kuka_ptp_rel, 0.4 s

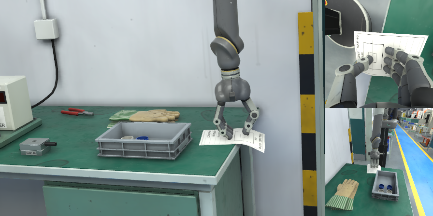R joints -3 64 -5 115 33 7 -46, 462 -17 844, -5 -1 -100, 98 18 -5, 29, tips 0 -28 176, 30 24 178, 0 24 177, -30 25 178. Torso joints 988. Camera 54 1615 1418, 36 -89 -27, -93 -35 -10

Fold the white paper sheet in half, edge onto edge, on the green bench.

PTP_REL {A1 -6.48, A2 0.07, A3 -0.22, A4 -0.43, A5 5.55, A6 1.40, A7 7.98}
GRIP(32.4)
SET_middle({middle_x 0.0, middle_y 1.6, middle_z 1.6})
